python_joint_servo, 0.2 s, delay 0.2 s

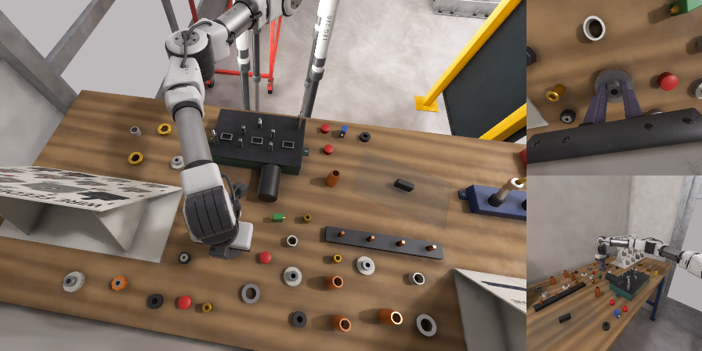R joints 32 92 -89 59 -88 91 -153, 904 -26 32, 1 1 -100, 0 100 1, 23. Torso joints 588. Base. Camera 1002 66 609, -44 -7 -90, -16 99 0
arm.servo_j([0.555, 1.612, -1.560, 1.022, -1.533, 1.587, -2.675])
arm.gripper.move(0.023)
torso.move(0.588)
base.move(0.000, 0.000, 0.000)

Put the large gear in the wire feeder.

arm.servo_j([0.689, 1.701, -1.493, 1.275, -1.462, 1.666, -2.545])
arm.gripper.move(0.013)
